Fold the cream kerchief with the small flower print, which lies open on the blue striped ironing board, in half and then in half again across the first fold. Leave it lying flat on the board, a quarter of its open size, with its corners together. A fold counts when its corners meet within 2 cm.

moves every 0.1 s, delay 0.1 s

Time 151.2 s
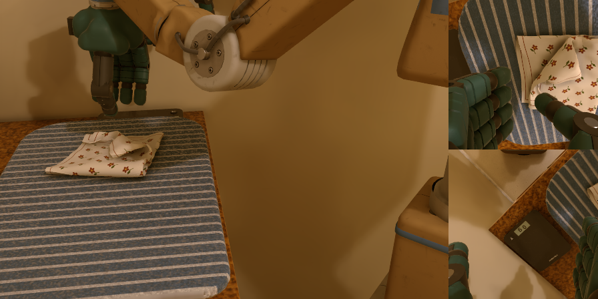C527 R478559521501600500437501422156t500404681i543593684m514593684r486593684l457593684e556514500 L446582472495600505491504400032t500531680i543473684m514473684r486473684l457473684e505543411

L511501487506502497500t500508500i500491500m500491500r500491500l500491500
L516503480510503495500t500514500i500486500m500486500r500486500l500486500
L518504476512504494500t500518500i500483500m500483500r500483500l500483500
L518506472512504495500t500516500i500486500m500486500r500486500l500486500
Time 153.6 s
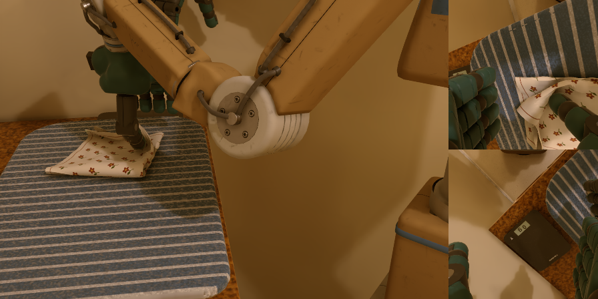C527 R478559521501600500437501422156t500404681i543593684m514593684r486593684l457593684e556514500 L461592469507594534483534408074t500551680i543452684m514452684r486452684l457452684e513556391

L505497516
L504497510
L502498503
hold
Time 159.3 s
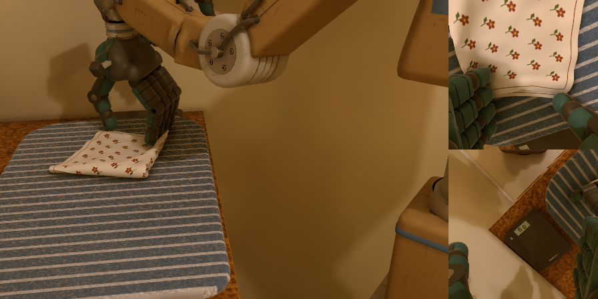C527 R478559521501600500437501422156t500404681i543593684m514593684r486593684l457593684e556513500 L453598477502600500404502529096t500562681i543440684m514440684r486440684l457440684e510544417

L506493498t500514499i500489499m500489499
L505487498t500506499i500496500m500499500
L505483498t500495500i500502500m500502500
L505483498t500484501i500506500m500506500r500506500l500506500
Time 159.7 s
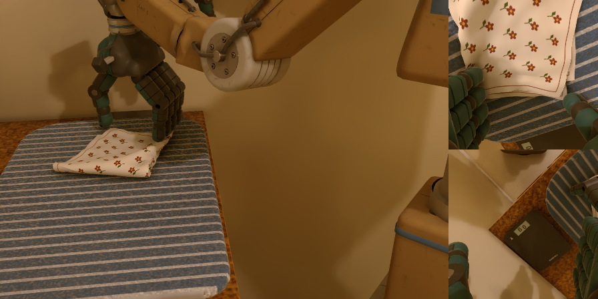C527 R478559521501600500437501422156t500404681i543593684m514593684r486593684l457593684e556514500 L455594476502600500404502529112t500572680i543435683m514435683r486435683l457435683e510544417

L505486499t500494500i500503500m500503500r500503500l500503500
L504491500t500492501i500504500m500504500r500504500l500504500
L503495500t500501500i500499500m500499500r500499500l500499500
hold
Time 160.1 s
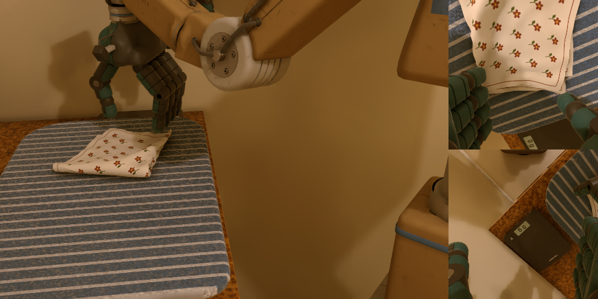C527 R478559521501600500437501422156t500404681i543593684m514593684r486593684l457593684e556514500 L456590476502600499404502528100t500564681i543438683m514438683r486438683l457438683e510544417

hold
L499498500500490500500t500494500i500506500m500506500r500506500l500506500
L497497501499480500500t500488500i500512500m500512500r500512500l500512500
L496496501499476500500i500512500m500512500r500512500l500512500
L496496501500476501500t500488500i500512500m500512500r500512500l500512500
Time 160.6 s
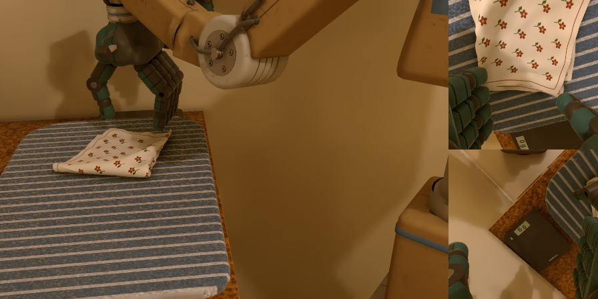C527 R478559521501600500437501422156t500404681i543593684m514593684r486593684l457593684e556514500 L454590476503600499400503505084t500557681i543447683m514447683r486447683l457447683e508542417

L496496501500477501500t500488500i500512500m500512500r500512500l500512500
L497496501500477501500t500488500i500512500m500512500r500512500l500512500
L496496501499477501500t500488500i500512500m500512500r500512500l500512500
L496497501499477501500t500488500i500512500m500512500r500512500l500512500
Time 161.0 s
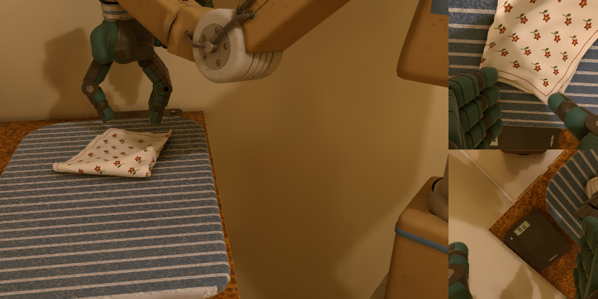C527 R478559521501600500437501422156t500404681i543593684m514593684r486593684l457593684e556514500 L452589477502600500404501474063t500547681i543459684m514459684r486459684l457459684e507541418

L496497501500477501500t500489500i500505500m500505500r500505500l500505500
L497498501500477501500t500494500i500505500m500505500r500505500l500505500
L497498501500476500500t500498500i500501500m500501500r500501500l500501500
L496499501500476501500t500496499i500503500m500503500r500503500l500503500
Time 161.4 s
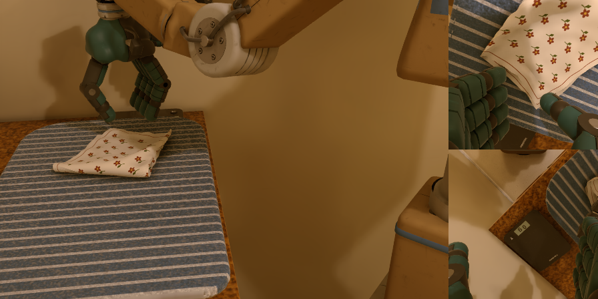C527 R478559521501600500437501422156t500404681i543593684m514593684r486593684l457593684e556514500 L449589477501600499419500442045t500537681i543467684m514467684r486467684l457467684e505539418

L495500501499477501500t500497500i500501500m500501500r500501500l500501500
L496501501499477501500t500495499i500502500m500502500r500502500l500502500
L496501501500477501500t500498500i500501500m500501500r500501500l500501500
L497501501500477501500
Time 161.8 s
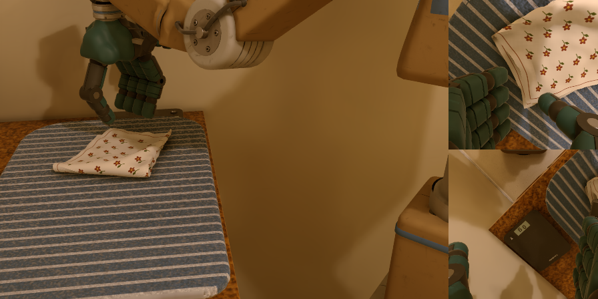C527 R478559521501600500437501422156t500404681i543593684m514593684r486593684l457593684e556514500 L446590478500600499448499414040t500534680i543469683m514469683r486469683l457469683e504537419

L497501500500477501500
L497501501500477501500
L497502501500476500500
L497501501500478501500
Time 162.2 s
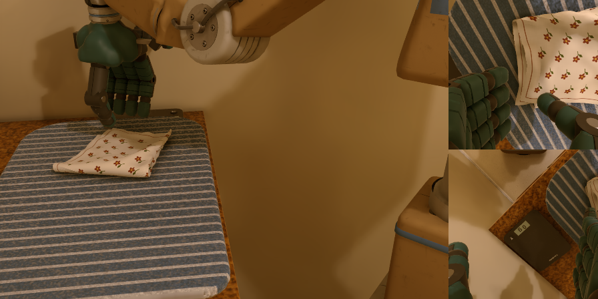C527 R478559521501600500437501422156t500404681i543593684m514593684r486593684l457593684e556514500 L444592479500600498482498402040t500534680i543469683m514469683r486469683l457469683e503535420

L499500500500487501500
hold
L502497499500500500500
hold
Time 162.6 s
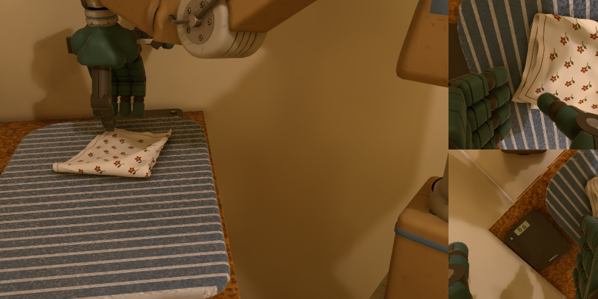C527 R478559521501600500437501422156t500404681i543593684m514593684r486593684l457593684e556514500 L443592479500600498494498400040t500534680i543469683m514469683r486469683l457469683e502534421

hold
L503498500
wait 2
L504498500
hold
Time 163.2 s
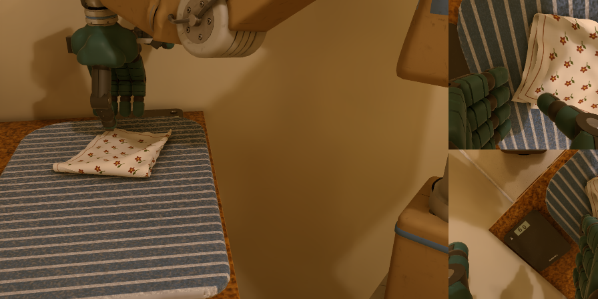C527 R478559521501600500437501422156t500404681i543593684m514593684r486593684l457593684e556514500 L443592479500600498494498400040t500534680i543469683m514469683r486469683l457469683e502534421

hold
hold
L502505499
L502512498
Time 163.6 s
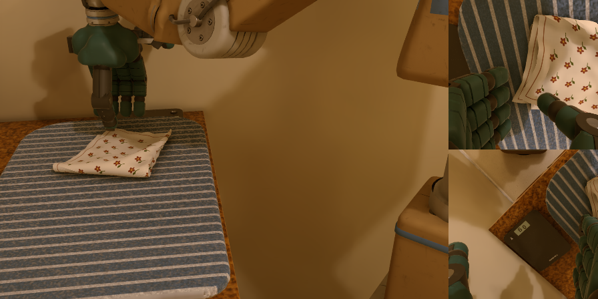C527 R478559521501600500437501422156t500404681i543593684m514593684r486593684l457593684e556514500 L443592479500600498494498400040t500534680i543469683m514469683r486469683l457469683e502534421

L503512498
L503508499
L503504499
L503503499
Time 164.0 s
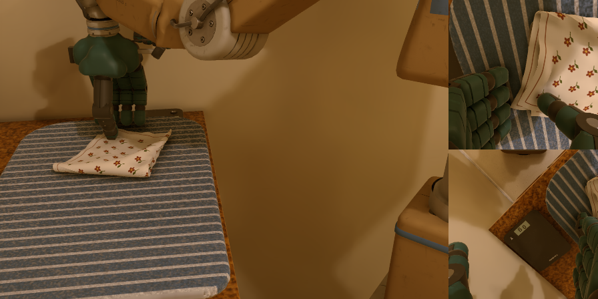C527 R478559521501600500437501422156t500404681i543593684m514593684r486593684l457593684e556514500 L443597479500600498494498400039t500534680i543469683m514469683r486469683l457469683e503535421

hold
Lt500501500
L502503499
hold
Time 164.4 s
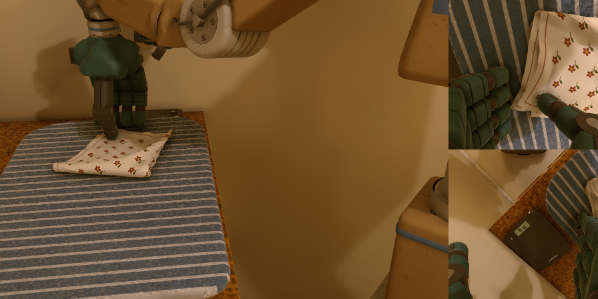C527 R478559521501600500437501422156t500404681i543593684m514593684r486593684l457593684e556513500 L443598479500600497494497400039t500534680i543469683m514469683r486469683l457469683e503534422

Lt500498500i500503500m500503500r500503500l500503500
L503503497t500496500i500505500m500505500r500505500l500505500
L503503496
L502503496i500505500m500505500r500505500l500505500
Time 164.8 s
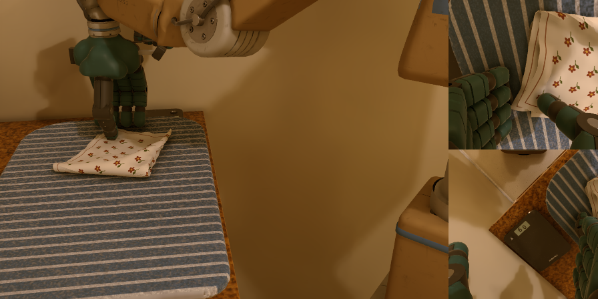C527 R478559521501600500437501422156t500404681i543593684m514593684r486593684l457593684e556513500 L443598478500600497494497400035t500533680i543472683m514472683r486472683l457472683e503535421

L502503496t500497501i500505500m500505500r500505500l500505500
L503503496t500497501i500505500m500505500r500505500l500505500
L503503496t500497501i500505500m500505500r500505500l500505500
L503503496t500497501i500505500m500505500r500505500l500505500
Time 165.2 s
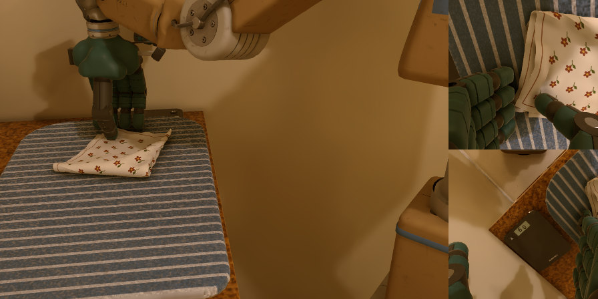C527 R478559521501600500437501422156t500404681i543593684m514593684r486593684l457593684e556513500 L443598477500600497494497400026t500529680i543478683m514478683r486478683l457478683e503535420

L503503496t500497501i500505500m500505500r500505500l500505500
L503503496t500497501i500505500m500505500r500505500l500505500
L503503496t500497501i500505500m500505500r500505500l500505500
L503503495t500497501i500505500m500505500r500505500l500505500
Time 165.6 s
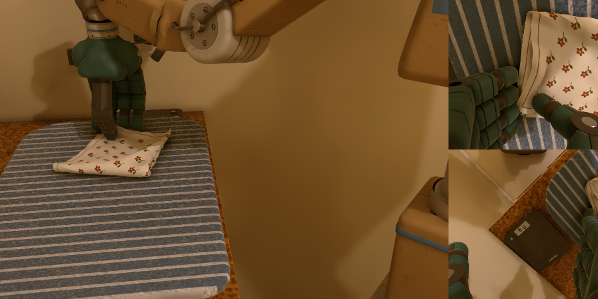C527 R478559521501600500437501422156t500404681i543593684m514593684r486593684l457593684e556513500 L443598476500600497494497400015t500525680i543484683m514484683r486484683l457484683e503536419

L503503495t500497501i500505500m500505500r500505500l500505500
L503503496t500497501i500505500m500505500r500505500l500505500
L503503496t500497501i500505500m500505500r500505500l500505500
L503503496t500497501i500505500m500505500r500505500l500505500
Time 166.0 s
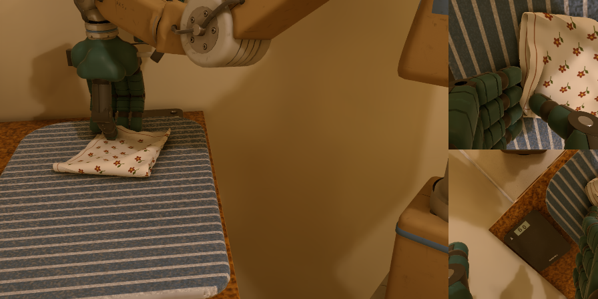C527 R478559521501600500437501422156t500404681i543593684m514593684r486593684l457593684e556513500 L443597475500600497494497400006t500521680i543489683m514489683r486489683l457489683e503537418

L502503496t500497501i500505500m500505500r500505500l500505500
Lt500497501i500505500m500505500r500505500l500505500
L503503498t500497501i500504500m500504500r500504500l500504500
Lt500497499i500502499m500502499r500502499l500502499
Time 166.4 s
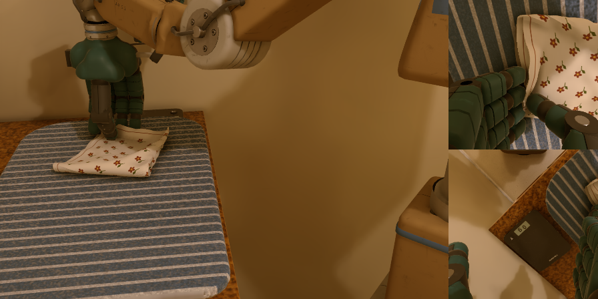C527 R478559521501600500437501422156t500404681i543593684m514593684r486593684l457593684e556513500 L442597474500600497494497400000t500518680i543494684m514494684r486494684l457494684e503537418

Lt500487495i500506497m500506497r500507497l500506497
Lt500478490i500510495m500510495r500511495l500510495
Lt500476489i500511495m500511495l500511495
Lt500477489m500511495r500511495
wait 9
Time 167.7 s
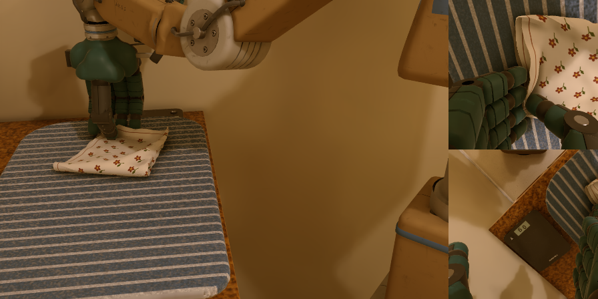C527 R478559521501600500437501422156t500404681i543593684m514593684r486593684l457593684e556513500 L442598474500600497494497400000t500516679i543495683m514495683r486495683l457495683e503537417

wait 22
L503497497501499500500
L502491496502498500500
L501483493503499500500
L501476490
L501472488
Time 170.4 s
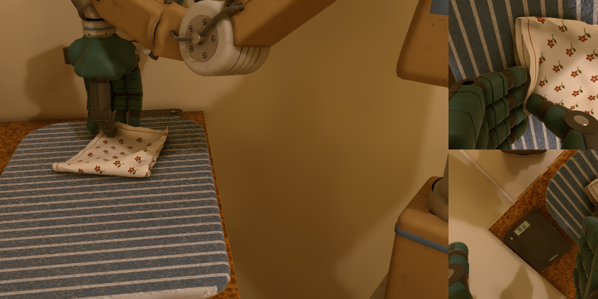C527 R478559521501600500437501422156t500404681i543593684m514593684r486593684l457593684e556514500 L442593472500600500495500400000t500516679i543495683m514495683r486495683l457495683e503540413

L500473487
L500479490
L501487494
L501492497
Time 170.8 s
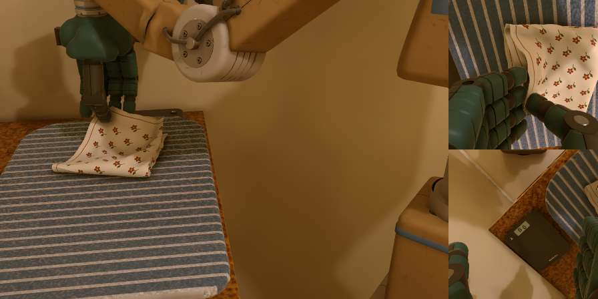C527 R478559521501600500437501422156t500404681i543593684m514593684r486593684l457593684e556514500 L442584467499600501495501400000t500516679i543495683m514495683r486495683l457495683e500539410

L502496499
hold
hold
hold
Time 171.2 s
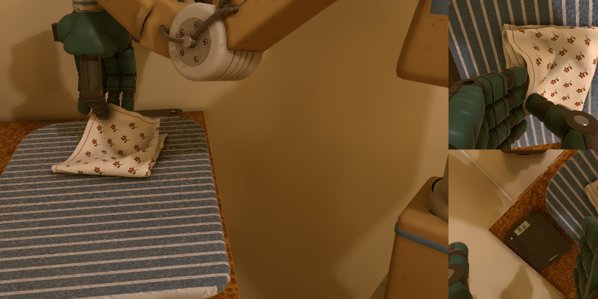C527 R478559521501600500437501422156t500404681i543593684m514593684r486593684l457593684e556514500 L442583467500600500495500400000t500516679i543495683m514495683r486495683l457495683e500539410

hold
L502498500500499500500
hold
L502498500500500500500
hold
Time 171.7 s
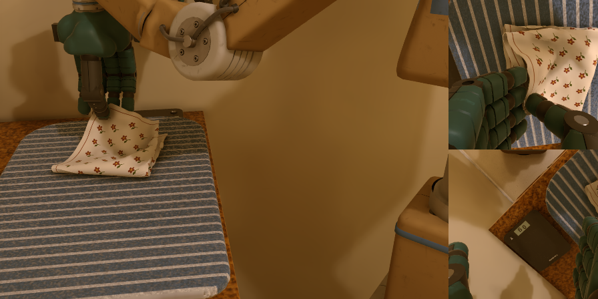C527 R478559521501600500437501422156t500404681i543593684m514593684r486593684l457593684e556514500 L442583467500600500496500400000t500516679i543495683m514495683r486495683l457495683e500539410

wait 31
L502493493503500504500
L502487486505499508500
L502482480507499510500
L501479477508499512500
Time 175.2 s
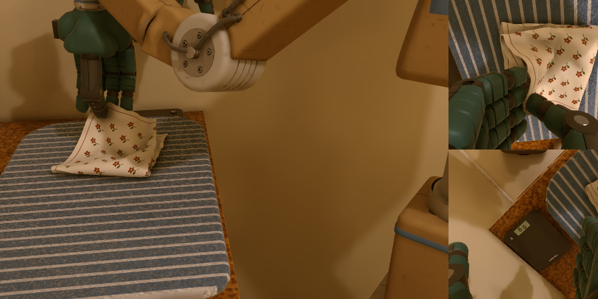C527 R478559521501600500437501422156t500404681i543593684m514593684r486593684l457593684e556514500 L442580463492600505496505400000t500516679i543495683m514495683r486495683l457495683e503545402

L501481474508499511500
L500483474506499510500
L499485473503499506500
L499488471500500503500
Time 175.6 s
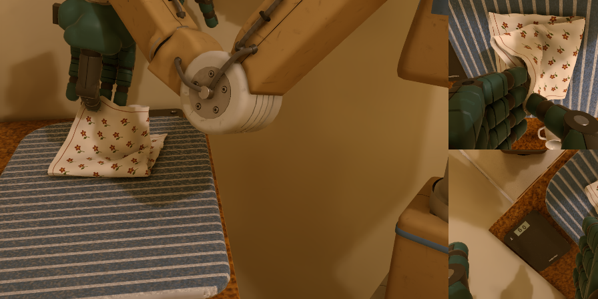C527 R478559520501600500437501422156t500404681i543593684m514593684r486593684l457593684e556514500 L441572453476596515495515401000t500516679i543495683m514495683r486495683l457495683e505550387

L499490472499500502500
L500491474499500502500
L501492481
L501494488
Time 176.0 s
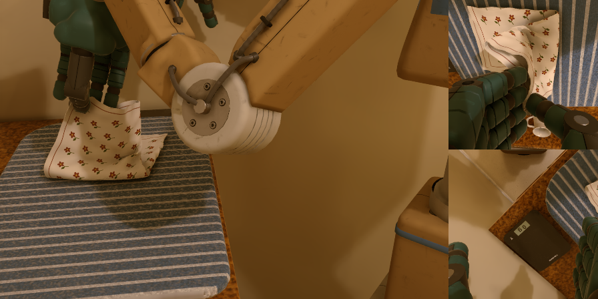C527 R478559521501600500437501422156t500404681i543593684m514593684r486593684l457593684e556514500 L440569441473595515495514401000t500516679i543495683m514495683r486495683l457495683e503549375

hold
L502498499
hold
hold
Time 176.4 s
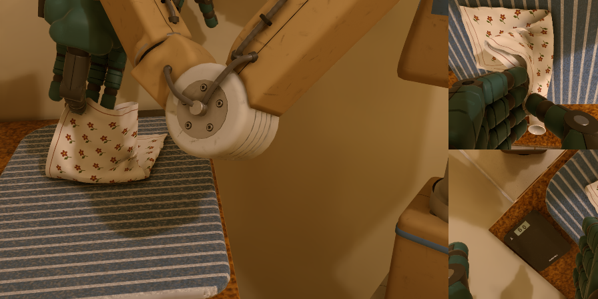C527 R478559521501600500437501422156t500404681i543593684m514593684r486593684l457593684e556514500 L440568439473595515495514401000t500516679i543495683m514495683r486495683l457495683e502549374

hold
L502498500500500501500
hold
L502498500
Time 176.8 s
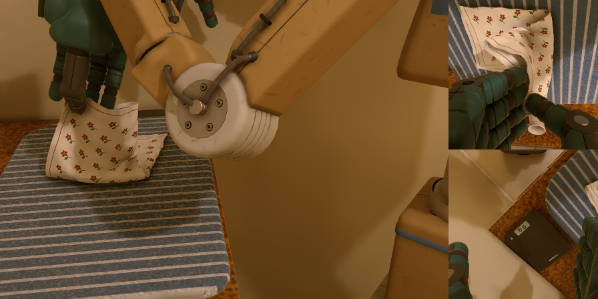C527 R478559521501600500437501422156t500404681i543593684m514593684r486593684l457593684e556514500 L440568439473595515495514401000t500516679i543495683m514495683r486495683l457495683e503549374

hold
hold
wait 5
L504499494
L506500488
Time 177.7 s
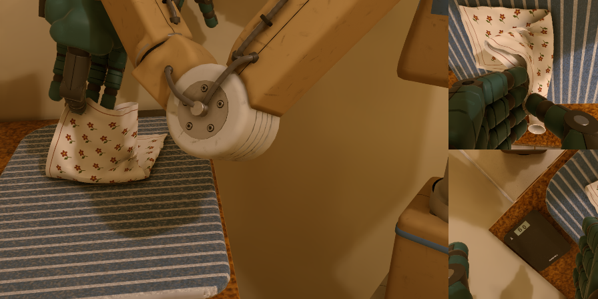C527 R478559521501600500437501422156t500404681i543593684m514593684r486593684l457593684e556514500 L441568438473595515495514401000t500516679i543495683m514495683r486495683l457495683e503549373

L507502483499499500500
L508504481
L508506482498500499500
L507507485498500498500
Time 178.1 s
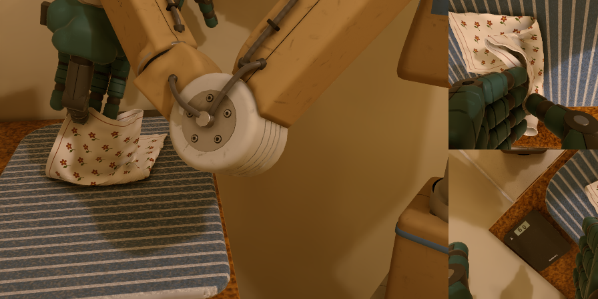C527 R478559520501600500437501422156t500404681i543593684m514593684r486593684l457593684e556514500 L443571430473595513496512401000t500516679i543495683m514495683r486495683l457495683e505549365

L506505490
L504503494499500499500
L502500497
hold
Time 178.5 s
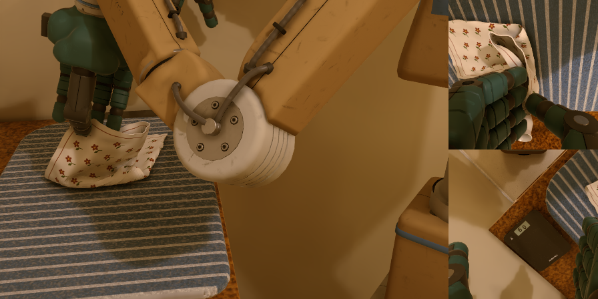C527 R478559521501600500437501422156t500404681i543593684m514593684r486593684l457593684e556513500 L445573427475596512496511401000t500516679i543495683m514495683r486495683l457495683e505550362

hold
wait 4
L501498500
hold
hold
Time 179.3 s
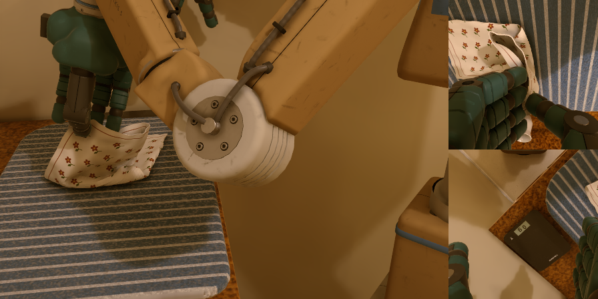C527 R478559521501600500437501422156t500404681i543593684m514593684r486593684l457593684e556514500 L444573427475596511496511401000t500516679i543495683m514495683r486495683l457495683e505549362

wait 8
L499495507501499501500
L496492515502498501500
L494490524502498501500
L493491529502498501500
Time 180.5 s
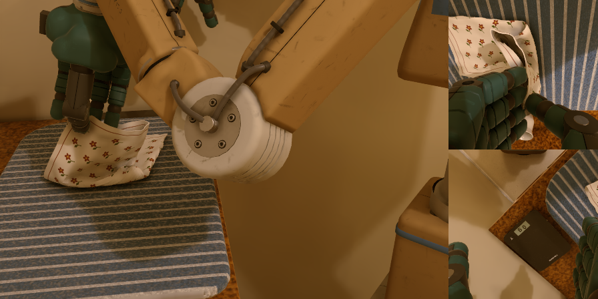C527 R478559521501600500437501422156t500404681i543593684m514593684r486593684l457593684e556514500 L442571433474596513498513401000t500516679i543495683m514495683r486495683l457495683e504549368

L494496531502499500500
L495502530501500498500
L497507529499500496500
L499510528497500494500
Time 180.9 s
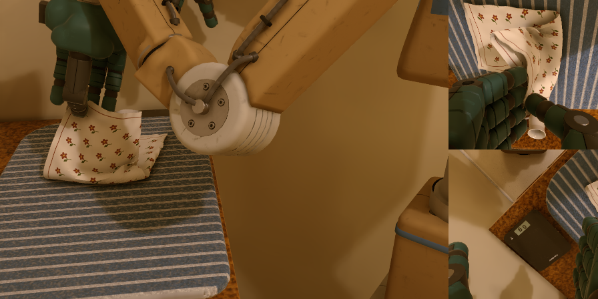C527 R478559521501600500437501422156t500404681i543593684m514593684r486593684l457593684e556514500 L439572445476596514499514401000t500516679i543495683m514495683r486495683l457495683e503549383

L501511525497500493500
L502510520497500494500
L502507513497500495500
L502503508498500497500
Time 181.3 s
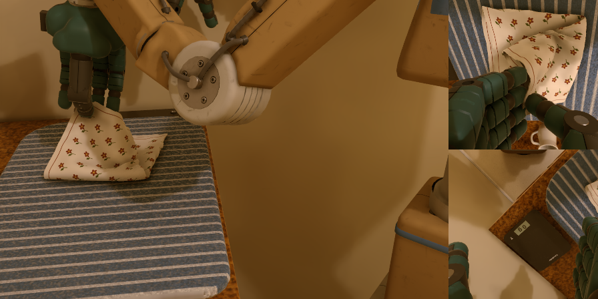C527 R478559521501600500437501422156t500404681i543593684m514593684r486593684l457593684e556514500 L439577455486599509501509400000t500516679i543495683m514495683r486495683l457495683e501546395

hold
hold
L502498499
hold
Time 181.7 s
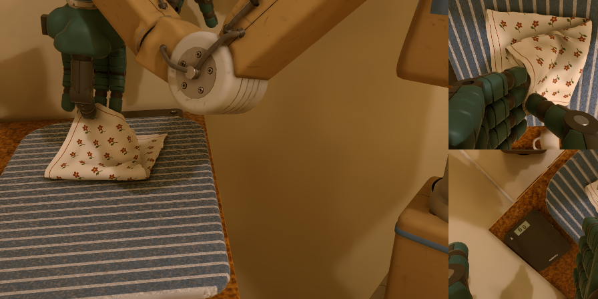C527 R478559521501600500437501422156t500404681i543593684m514593684r486593684l457593684e556514500 L439578456488599508501508400000t500516679i543495683m514495683r486495683l457495683e501545396

hold
L502498501
hold
hold
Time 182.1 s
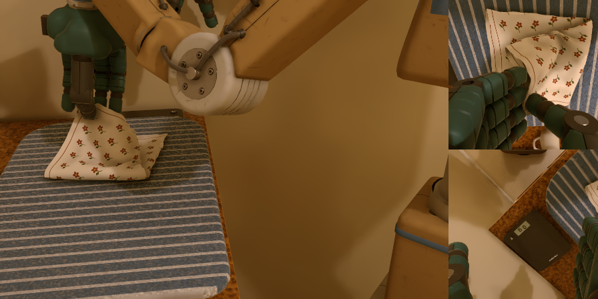C527 R478559521501600500437501422156t500404681i543593684m514593684r486593684l457593684e556514500 L439578456488599508501508400000t500516679i543495683m514495683r486495683l457495683e501545396

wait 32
L502499500
L501503503499500498500
L502507507497500495500
L502511511496499494500
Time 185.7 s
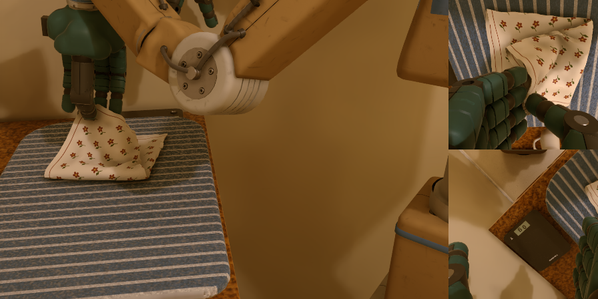C527 R478559521501600500437501422156t500404681i543593684m514593684r486593684l457593684e556514500 L439580457492599506501506400000t500516679i543495683m514495683r486495683l457495683e500544399

L503514513496499494500
L504516512496499495500
L504516510498500497500
L503516507
